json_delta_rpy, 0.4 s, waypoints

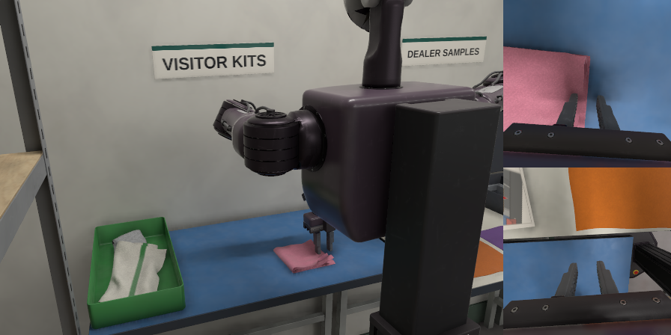R 311 -270 131, 0 0 -100, -100 4 0, 30. L 357 -81 17, 0 -5 -100, -4 -100 5, 30. Base. Camera -578 526 628, 88 -36 -30, -38 -92 -3

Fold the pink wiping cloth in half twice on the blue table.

{"right": {"position": {"x": 0.1, "y": -0.5, "z": -0.4}, "rotation": {"roll": -0.1, "pitch": 0.0, "yaw": 0.0}}, "left": {"position": {"x": 0.8, "y": 2.4, "z": 29.9}, "rotation": {"roll": 1.6, "pitch": 0.1, "yaw": -0.1}}, "base": {"forward": 0.0, "left": -0.1, "turn_left": 0.0}}
